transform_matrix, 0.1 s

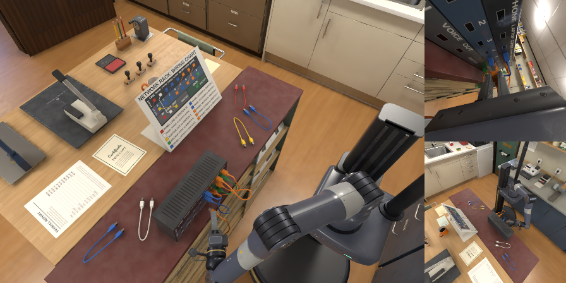R 337 -383 953, -79 -62 -1, -1 0 100, 13. Base. Camera 673 -162 2005, -48 -33 -82, -57 82 0
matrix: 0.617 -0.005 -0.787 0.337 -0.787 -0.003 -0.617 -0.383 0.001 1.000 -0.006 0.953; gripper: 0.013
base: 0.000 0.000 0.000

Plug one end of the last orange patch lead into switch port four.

matrix: 0.620 -0.004 -0.785 0.338 -0.785 -0.003 -0.620 -0.397 0.000 1.000 -0.005 0.948; gripper: 0.000
